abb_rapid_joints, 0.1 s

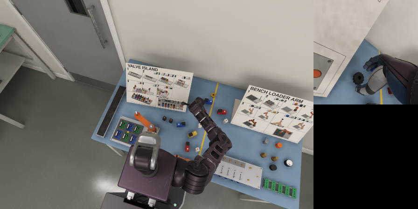R joints 43 28 -67 75 16 -62 71, 568 -141 859, -1 0 -100, 96 -27 -1, 48, tips 13 9 104, 20 69 105, 5 70 105, -9 34 56, -18 33 50. Torso joints 802. Base. Camera -8 -71 2076, 39 14 -91, 27 -96 -3
MoveAbsJ [42.9,27.6,-67.0,74.9,15.5,-61.6,71.3], vmax, fine, tool0;
g_MoveTo 47.5;
Set_thumb [12.9,9.4,104.4];
Set_index [19.5,69.1,105.2];
Set_middle [5.3,69.9,104.9];
Set_ring [-8.5,33.9,55.6];
Set_little [-18.1,32.8,50.5];
Set_torso [802.0];
Set_base [0.0,0.0,0.0];

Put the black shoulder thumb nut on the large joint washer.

MoveAbsJ [41.7,25.9,-67.1,70.6,13.9,-58.2,71.8], vmax, fine, tool0;
g_MoveTo 47.6;
Set_thumb [13.0,9.2,104.4];
Set_index [19.5,69.1,105.1];
Set_middle [5.3,70.4,104.9];
Set_ring [-8.6,34.0,54.9];
Set_little [-17.8,32.8,50.9];
Set_base [0.0,-0.1,0.0];
